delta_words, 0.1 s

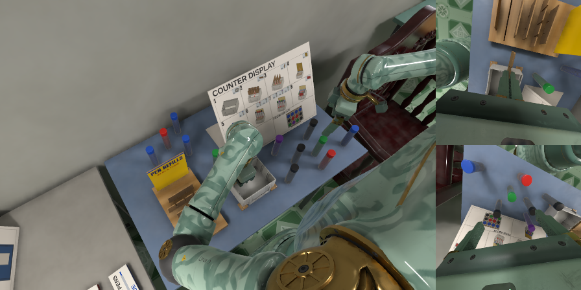R 343 689 504, -13 99 5, -37 0 -93, 110. L 27 741 315, -12 99 -8, -55 0 83, 2. Base. Camera 893, -1 86 51, 100 2 0

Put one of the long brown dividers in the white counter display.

R right 0 tipaway 0 L right 38 up 5 away 35 tipaway 0 close 2 B500500500
